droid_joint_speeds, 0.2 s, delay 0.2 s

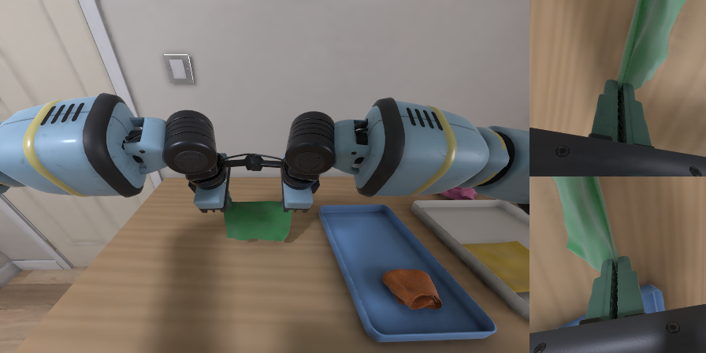R joints 140 24 -93 101 80 -81 -13, 578 -54 917, 43 7 -90, 90 1 43, 3. L joints 144 30 -97 105 82 -77 -14, 576 94 919, 43 -7 -90, -90 -1 -43, 3. Torso joints 280. Base. Head 0 32. Camera 241 0 1203, 85 0 -53, 0 -100 0

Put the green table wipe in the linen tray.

[0.04, -0.05, 0.04, -0.18, 0.02, -0.02, -0.13, 0.97, 0.05, -0.03, 0.04, -0.16, 0.04, -0.02, -0.14, 1.00, 0.003, 0.000, 0.000, 0.00, 0.00, 0.00]
